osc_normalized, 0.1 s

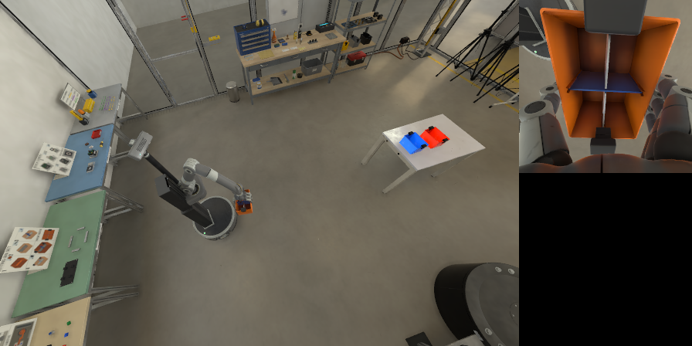R 449 -342 1018, 1 0 -100, 94 -35 0, 138, tips 0 -81 176, 30 80 178, 0 80 178, -30 80 178. Base. Camera 426 -1021 2584, 17 48 -86, 87 -48 -9

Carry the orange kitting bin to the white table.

[0.000, 0.000, 0.000, 0.000, 0.000, 0.000, -0.61, 0.000, 0.000, 0.000, 0.000, 0.000, 0.000, 0.000, 0.000, 0.000, 0.000, 0.000, 0.000, 0.203, 0.000, 0.001]
